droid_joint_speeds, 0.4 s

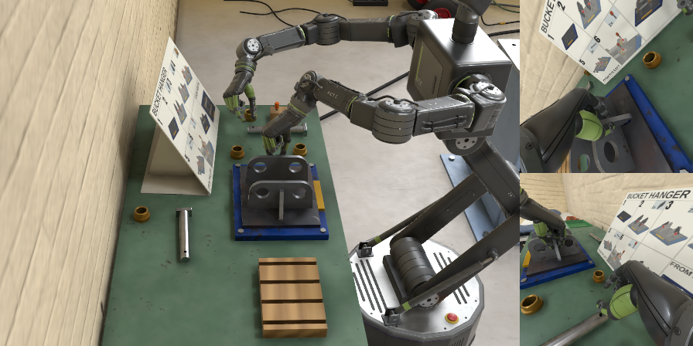R joints 72 38 -71 64 122 -55 -19, 596 -117 921, -25 55 -79, 79 59 17, 14, tips 15 26 124, 15 68 125, 7 44 75, -10 40 66, -21 39 60. L joints 102 27 -105 97 61 -82 68, 554 127 944, -3 30 -95, -100 1 3, 0, tips 16 -37 124, 17 -56 125, 6 -45 63, -10 -43 56, -22 -42 51. Torso joints 375. Base. Camera 885 1622 2072, -15 -78 -61, -99 16 3

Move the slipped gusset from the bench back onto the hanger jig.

[0.00, 0.00, 0.00, 0.00, 0.00, 0.00, 0.00, 0.85, 0.000, 0.000, 0.000, 0.000, 0.000, 0.000, 0.000, 0.000, 0.000, 0.000, 0.000, 0.000, 0.000, 0.000, 0.000, -0.02, -0.01, 0.00, -0.03, 0.02, -0.01, 0.00, 1.00, 0.000, 0.000, 0.000, 0.000, 0.000, 0.000, 0.000, 0.000, 0.000, 0.000, 0.000, 0.000, 0.000, 0.000, 0.000, 0.000, 0.000, 0.000, 0.000]
